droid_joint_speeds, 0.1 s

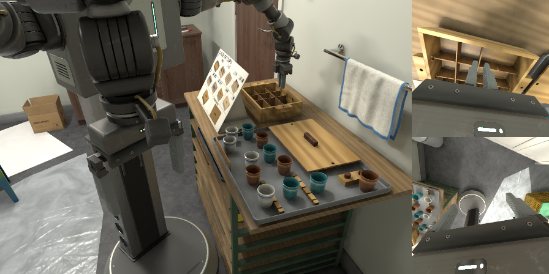R joints 113 34 -107 97 -84 19 151, 544 -275 423, 0 0 -100, 0 -100 0, 110. L joints 76 94 -143 65 -26 24 -46, 119 805 115, 0 0 -100, 85 -52 0, 14. Torso joints 870. Base. Camera 863 -449 718, -62 58 -53, 71 70 -7

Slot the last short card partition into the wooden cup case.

[0.02, -0.02, 0.01, -0.04, -0.03, 0.03, -0.03, 0.00, -0.74, 0.01, 0.73, 0.03, 0.00, 0.01, 0.01, 0.87, -0.007, 0.000, 0.000, 0.00]
